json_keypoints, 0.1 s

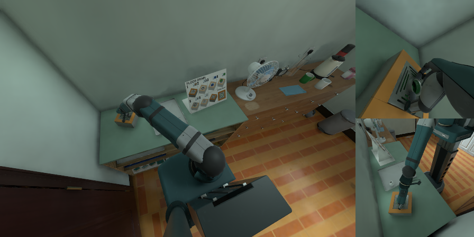R 694 356 882, 17 -17 -97, 68 74 -1, 22, tips 14 21 107, 17 72 107, 6 45 63. Base. Camera 5 147 1728, 50 -19 -85, -36 -93 0
{"arm": {"points": [673.9, 376.9, 998.5, 680.1, 340.9, 882.2, 708.8, 372.1, 881.8], "thumb": [13.9, 21.0, 106.8], "index": [16.9, 72.0, 106.9], "middle": [6.2, 44.7, 63.1]}, "base": [0.0, 0.0, 0.000]}

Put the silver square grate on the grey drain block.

{"arm": {"points": [671.8, 383.4, 995.3, 683.7, 352.7, 879.1, 702.3, 373.2, 878.8], "thumb": [16.5, 32.0, 103.7], "index": [17.9, 64.0, 104.9], "middle": [6.3, 44.8, 63.0]}, "base": [0.0, 0.0, -0.001]}
